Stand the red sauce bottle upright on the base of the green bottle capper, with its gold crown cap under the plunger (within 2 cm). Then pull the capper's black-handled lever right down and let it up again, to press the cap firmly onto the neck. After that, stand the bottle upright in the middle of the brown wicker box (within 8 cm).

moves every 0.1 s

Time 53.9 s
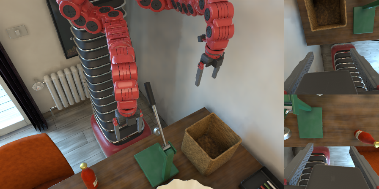C548 R483698372499600492410496457080e476632426 L563672421500600500414500449080e554610469

R487512491495503501500e476543490
R485512490495503501500e472538489
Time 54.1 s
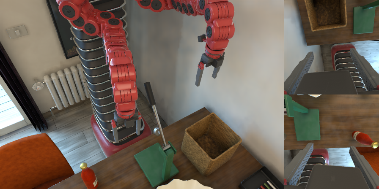C548 R481700370498599489409493459080e472639425 L563672421500600500414500449080e554610469

R480517488493505501500e464540488
R476522486492507501500e458541488
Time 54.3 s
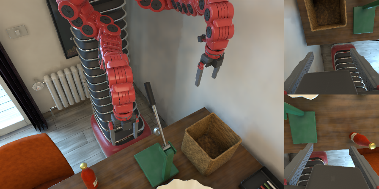C548 R478703367497599485408491462080e467645423 L563672421500600500414500449080e554610469

R473526485491508501500
R470530486489509501500
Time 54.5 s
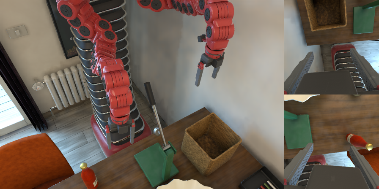C548 R474707364495598480406489467080e460652421 L563672421500600500414500449080e554610469

R468533489486510501500
R466538494484511501500e440548503
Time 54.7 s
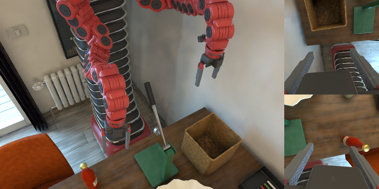C548 R469713362492596472405485474080e451658421 L563672421500600500414500449080e554610469

R467544502482511500500e439552511 Le500499497
R468548510481511499500e443558520
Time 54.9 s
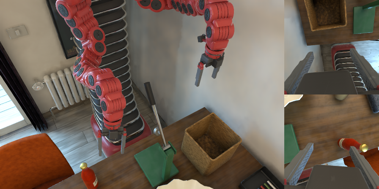C548 R463720362489592463403482482080e441666422 L563672421500600500414500449080e554610469

R469550519479511497500e447562533
R470551525477510495500
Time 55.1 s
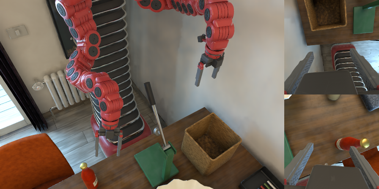C548 R458729365487587453402481490080e431676426 L563672421500600500414500449080e554610469

R467549525475509493500e451563557
R462547524473508492500
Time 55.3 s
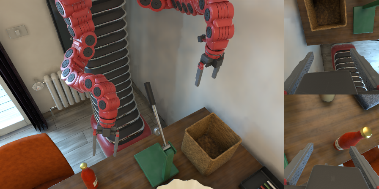C548 R453737369488580442401483498080e423686435 L563672421500600500414500449080e554610469

R458541517473507490500
R457534509474505489500
